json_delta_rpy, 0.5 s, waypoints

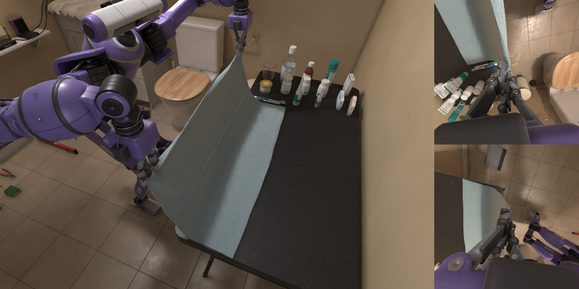R 482 -429 296, 6 0 -100, -100 0 -6, 0. L 482 364 296, 5 0 -100, -100 0 -5, 0. Camera 811 -735 833, -26 64 -72, 93 38 0

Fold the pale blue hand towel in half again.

{"right": {"position": {"x": 5.5, "y": -5.2, "z": -17.4}, "rotation": {"roll": -0.7, "pitch": 0.3, "yaw": -0.5}, "grip": 0.01}, "left": {"position": {"x": 4.8, "y": 4.0, "z": -18.8}, "rotation": {"roll": 0.4, "pitch": 0.2, "yaw": -0.5}, "grip": 0.02}}
